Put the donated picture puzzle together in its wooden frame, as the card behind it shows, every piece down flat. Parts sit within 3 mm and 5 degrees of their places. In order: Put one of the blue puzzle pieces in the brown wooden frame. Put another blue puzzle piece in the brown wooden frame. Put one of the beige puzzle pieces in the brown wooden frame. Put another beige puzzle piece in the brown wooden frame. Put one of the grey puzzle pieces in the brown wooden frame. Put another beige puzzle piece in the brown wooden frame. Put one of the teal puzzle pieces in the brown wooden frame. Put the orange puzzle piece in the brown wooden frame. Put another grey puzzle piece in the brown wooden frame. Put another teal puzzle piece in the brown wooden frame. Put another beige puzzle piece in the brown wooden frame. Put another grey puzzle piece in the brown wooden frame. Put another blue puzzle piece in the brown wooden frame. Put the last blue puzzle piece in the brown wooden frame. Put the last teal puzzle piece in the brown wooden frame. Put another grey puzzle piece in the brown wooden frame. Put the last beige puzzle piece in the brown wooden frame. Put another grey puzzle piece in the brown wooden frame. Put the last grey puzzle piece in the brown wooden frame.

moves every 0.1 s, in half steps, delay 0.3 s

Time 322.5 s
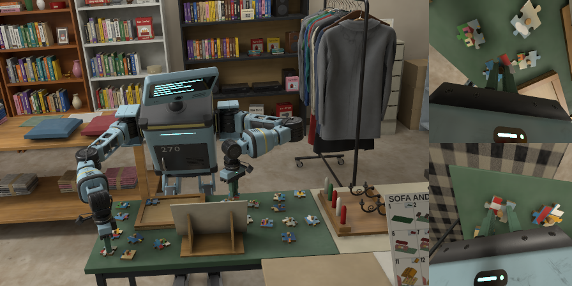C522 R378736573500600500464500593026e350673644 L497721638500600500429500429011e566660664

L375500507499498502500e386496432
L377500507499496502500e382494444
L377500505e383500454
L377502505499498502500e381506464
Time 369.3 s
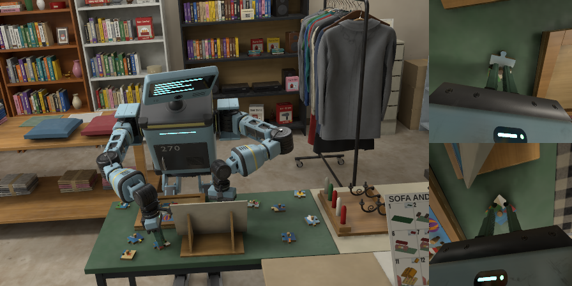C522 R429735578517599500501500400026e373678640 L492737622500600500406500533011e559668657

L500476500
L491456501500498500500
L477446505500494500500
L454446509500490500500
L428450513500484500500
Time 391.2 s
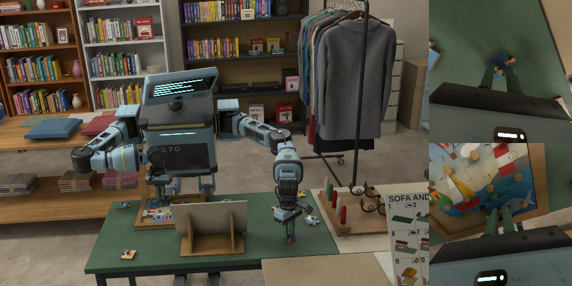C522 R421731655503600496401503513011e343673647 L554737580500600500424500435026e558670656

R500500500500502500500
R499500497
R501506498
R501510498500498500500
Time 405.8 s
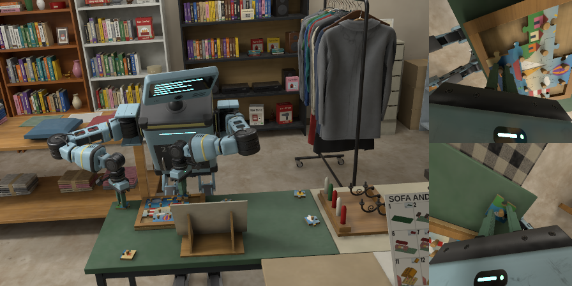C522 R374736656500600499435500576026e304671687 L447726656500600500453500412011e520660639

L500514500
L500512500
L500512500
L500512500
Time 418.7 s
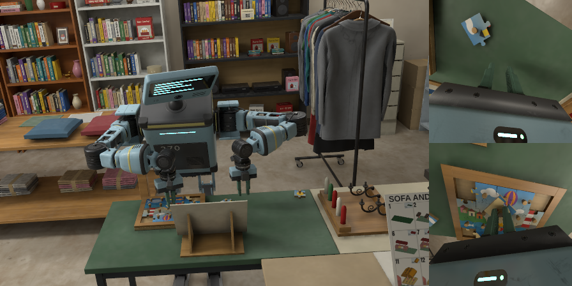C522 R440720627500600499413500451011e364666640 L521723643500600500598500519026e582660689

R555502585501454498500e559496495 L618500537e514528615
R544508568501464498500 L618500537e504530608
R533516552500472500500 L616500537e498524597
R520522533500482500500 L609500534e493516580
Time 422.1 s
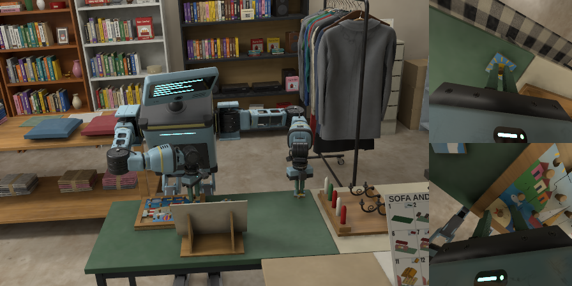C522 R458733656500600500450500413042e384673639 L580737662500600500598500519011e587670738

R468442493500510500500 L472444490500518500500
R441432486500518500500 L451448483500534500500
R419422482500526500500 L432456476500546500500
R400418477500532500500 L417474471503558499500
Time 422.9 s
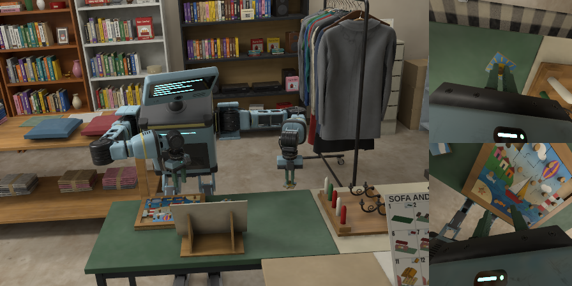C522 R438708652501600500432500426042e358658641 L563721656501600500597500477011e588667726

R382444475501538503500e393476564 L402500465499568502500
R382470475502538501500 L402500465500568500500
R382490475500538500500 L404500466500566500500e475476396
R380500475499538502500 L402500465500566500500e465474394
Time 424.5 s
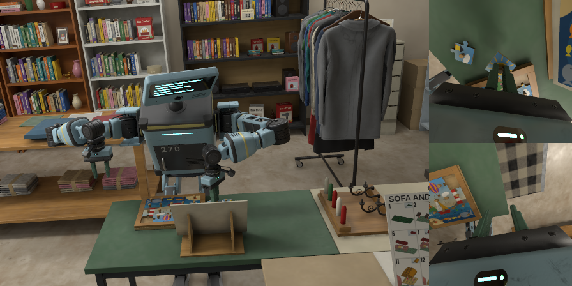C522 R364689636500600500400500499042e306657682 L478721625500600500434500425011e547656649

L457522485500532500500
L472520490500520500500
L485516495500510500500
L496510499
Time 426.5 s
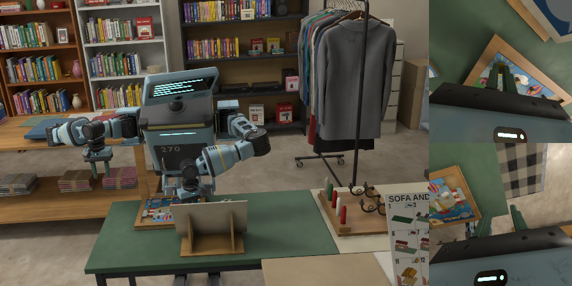C522 R364689636500600500400500499042e306656682 L460732619500600500409500458011e531662641

L500502500500498500515
hold
hold
hold
L500490500
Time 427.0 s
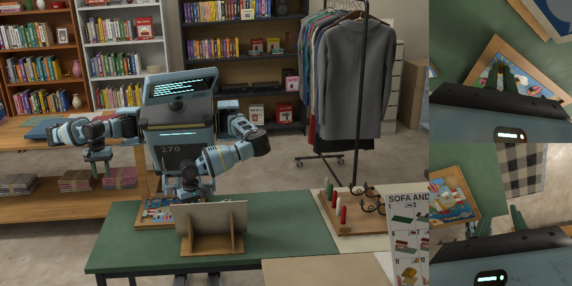C522 R364689636500600500400500499042e306656682 L460733619500600500410500457026e531662641

L500474500
L506458506500504500500
L517450517500512500500
L537460532500524500500
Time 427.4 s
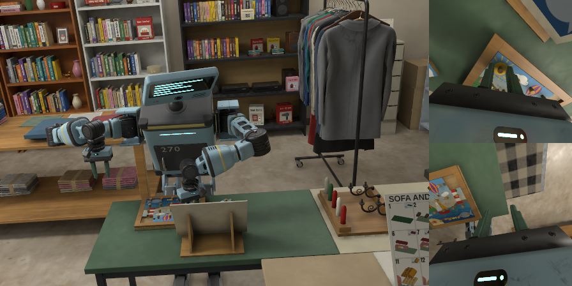C522 R364689636500600500400500499042e306656682 L460730619500600500410500457026e531661641

L557482550500536500500e562480528
L575496565500546500500
L589500578500554500500
L590500581502556501500
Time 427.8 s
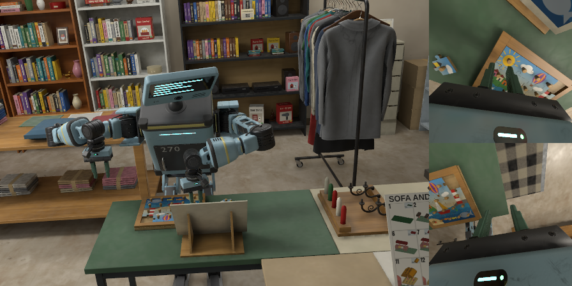C522 R363689636500600500400500499042e306656682 L467722626500600500404500473026e541656645

L583500576501552498500
L569504563501544498500
L553508548503534499500
L537510532503524499500
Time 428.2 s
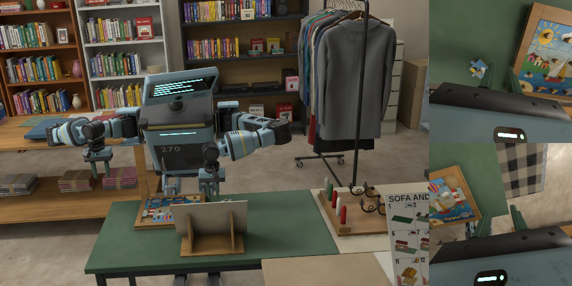C522 R364689636500600500400500499042e306656682 L486722642500600499401500513026e560657658

L521510518500514500500
L510506508500506500500
hold
L500500500
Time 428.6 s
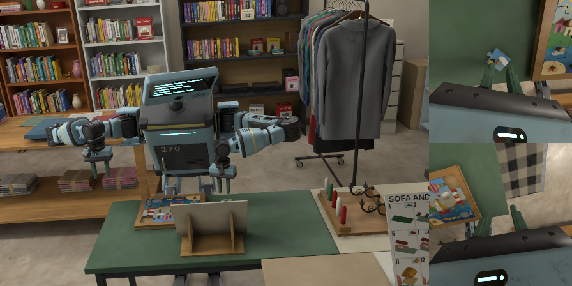C522 R364689636500600500400500499042e306656682 L494724650500600500405500532026e569659667

hold
hold
L500518500
L500536500e494510494
L500544500
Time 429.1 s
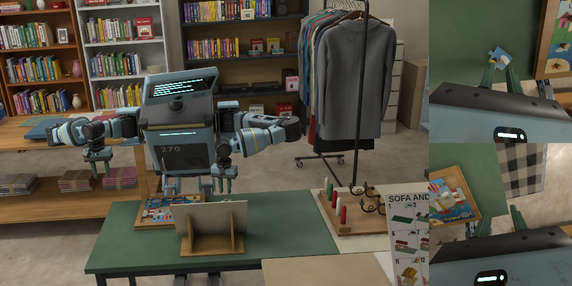C522 R364689636500600500400500499042e306656682 L495724650500600500406500533026e569659667

L500540500
L500532500
L500524500
L500516500
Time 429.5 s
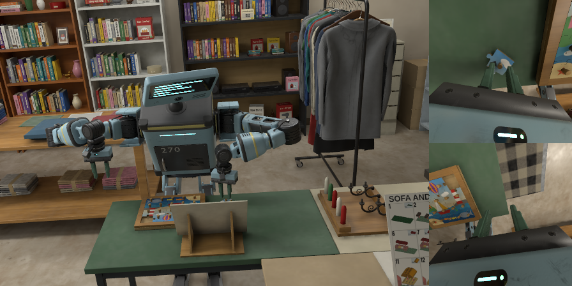C522 R364689636500600500400500499042e306657682 L495733650500600500406500533026e568662666

L500510500
hold
hold
L500500500500500500474
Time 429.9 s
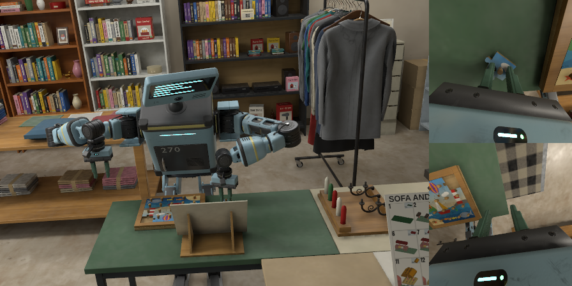C522 R364689636500600500400500499042e306657682 L495737650500600500406500533026e568664666

hold
hold
hold
L500498500
L500484500
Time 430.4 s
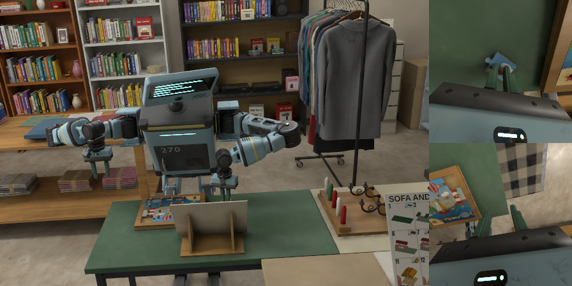C522 R364689636500600500400500499042e306657682 L495737650500600500406500533011e568664666

L498466499
L485452495500496500500
L466444488500492500500
L440446477500484500500e445466451
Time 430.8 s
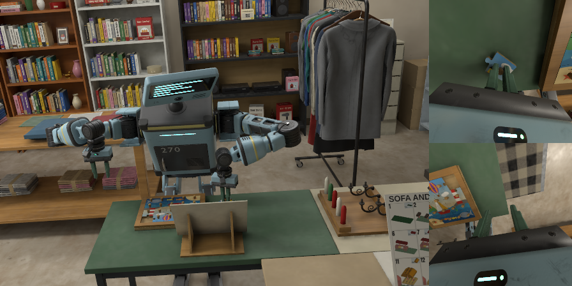C522 R364689636500600500400500499042e306657682 L495733650500600500406500533011e568663666

Re497496501 L416456466500478500500e424466433
L396476459500474500500e399476424
L384494457502470501500
L377496452499468502500
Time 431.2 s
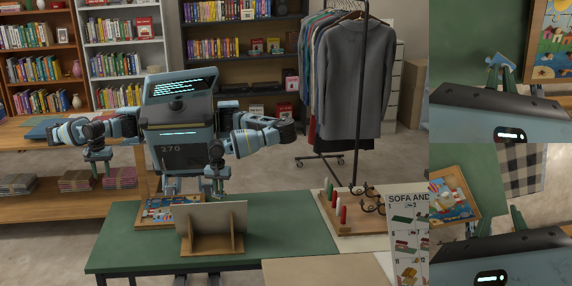C522 R364688636499600500400499499042e306656682 L485722646500600499403500524011e563658660

L378502455499468502500
L376502454497468501500e381498460
L377502452497468501500
L377500452498468499500
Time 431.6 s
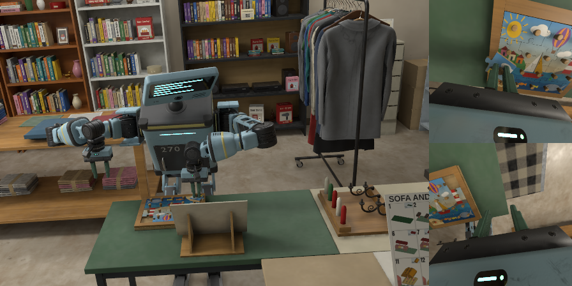C522 R364689636499600500400499499042e306656682 L457721636500600501400500499011e532656642

L381502454499468502500
L388502456499472502500
L401502461497474501500
L422510468497480501500
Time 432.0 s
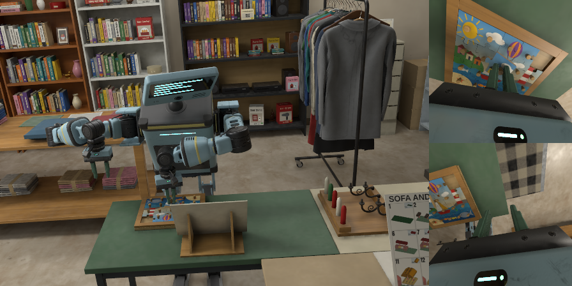C522 R364689636499600500400499499042e306656682 L433721627501600501403501478011e511656638

L444520474497486501500
L466524482497490501500
L484520490
L495510496
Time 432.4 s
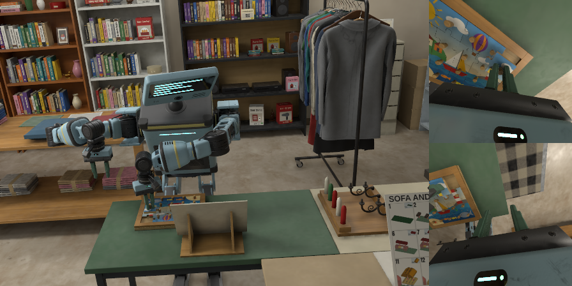C522 R363689636499600500400499499042e306656682 L412723619500600501408500460011e485660640

hold
hold
L500512500
L500522500
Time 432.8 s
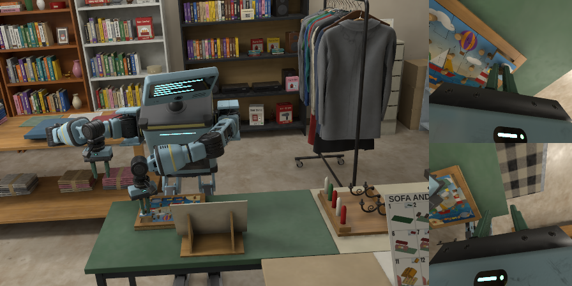C522 R364689636500600500400500499042e306656682 L410725618500600500409500458011e483662640

L502522501
L502516501
L500514500
L500512500
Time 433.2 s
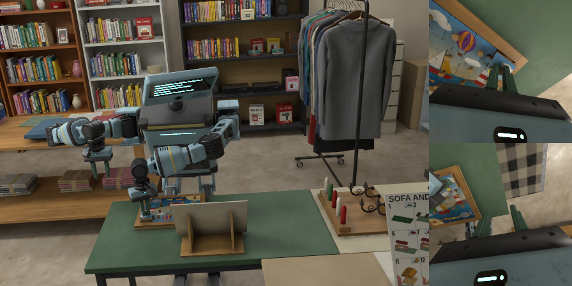C522 R364689636500600500400500499042e306656682 L410728618500600500409500458011e483663640

L500512500
L500512500
L498510499
L498506499
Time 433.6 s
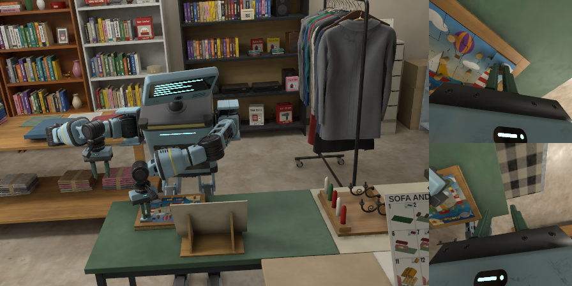C522 R364689636500600500400500499042e306656682 L410732618500600500409500458011e483665640

L500504500
hold
hold
L500502500500500500531
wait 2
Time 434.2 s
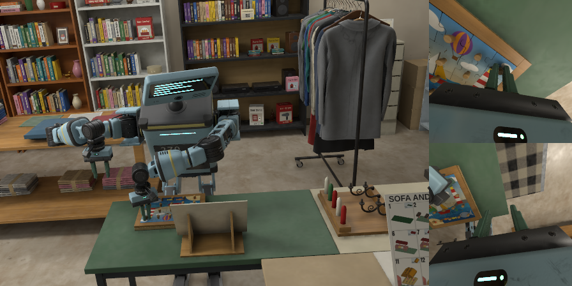C522 R364689636500600500400500499042e306656682 L410733618500600500409500458011e482666640

hold
hold
hold
L502492501
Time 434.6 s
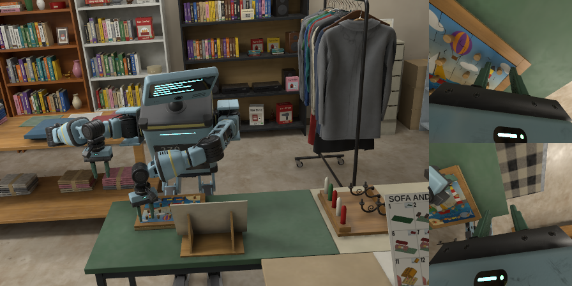C522 R364689636500600500400500499042e306656682 L410733618500600500409500458041e482666640

L502476501
L508458501
L522446504500502500500
L543436509500506500500e552454491
L569426514500510500500e574444490
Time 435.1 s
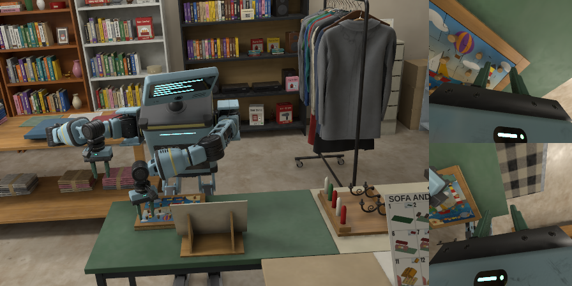C522 R364689636500600500400500499042e306656682 L410728618500600500409500458042e483663640

L591420519503512499500e596446493
L608420523503514499500
L617438524503514499500
L618470525500514500500
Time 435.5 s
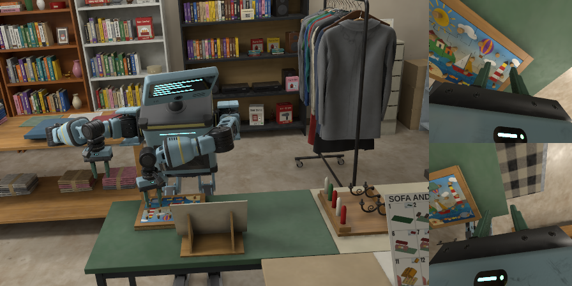C522 R363689636500600500400500499042e306656682 L424713621500600499407500464042e499652638

L620494525501514498500
L620502525503516499500
L618502525503516499500e611502539
L618500525503516499500
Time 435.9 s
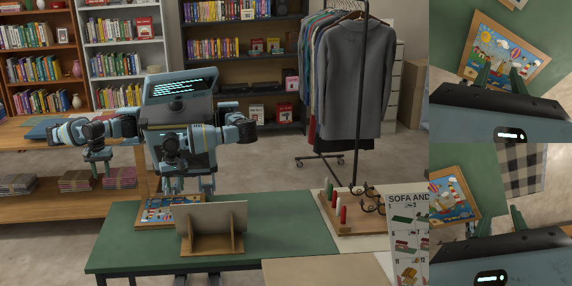C522 R364689636500600500400500499042e306656682 L450704626500600499403500474042e525648641

L620500527501514498500
L620500525501514498500
L615502523503514499500e596512572
L603502521502514501500e582512574
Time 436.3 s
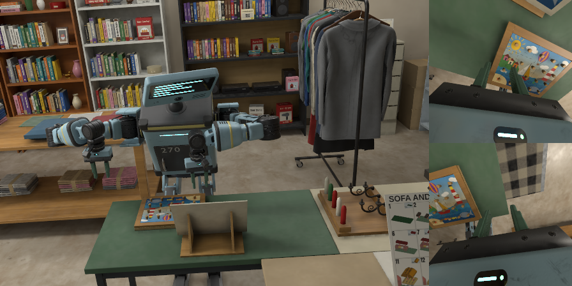C522 R363689636500600500400500499042e306657682 L475704632500600499401500486042e550650651

L587502518501512498500e566512566
L567502515501508498500e545508552
L543498509501506498500
L524500504
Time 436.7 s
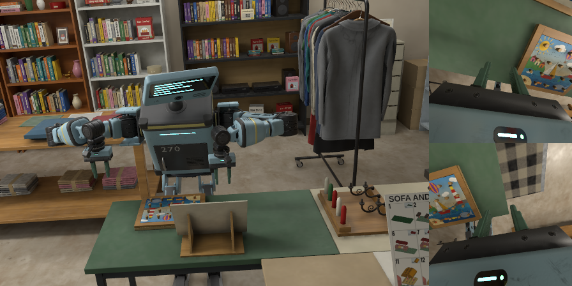C522 R364689636500600500400500499042e306656682 L495705636499600500400499495042e565652664

L512500502
L504500501500500500500
hold
hold
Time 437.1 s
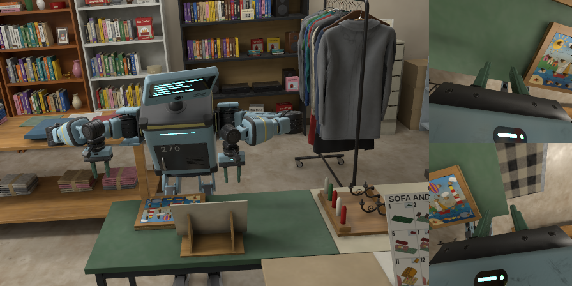C522 R364689636500600500400500499042e306656682 L504705638500600500400500498042e572653672

hold
hold
hold
hold
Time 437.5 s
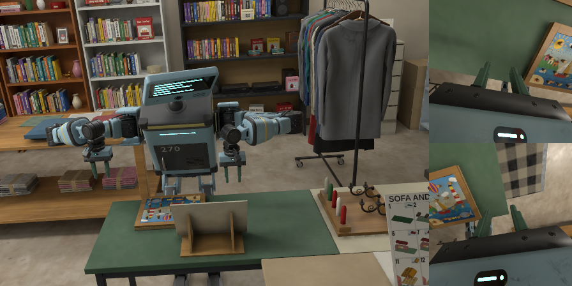C522 R364689636500600500400500499042e306656682 L504705638500600500400500499042e573653673

hold
hold
hold
hold
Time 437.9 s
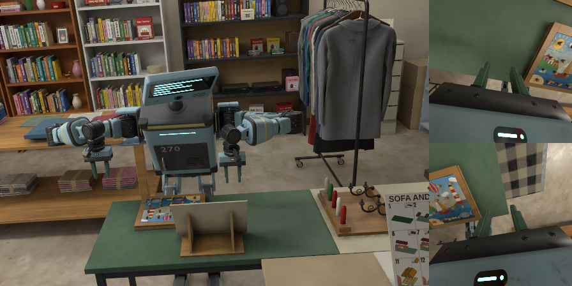C522 R364689636500600500400500499042e306656682 L504705638500600500400500498042e573653673

done
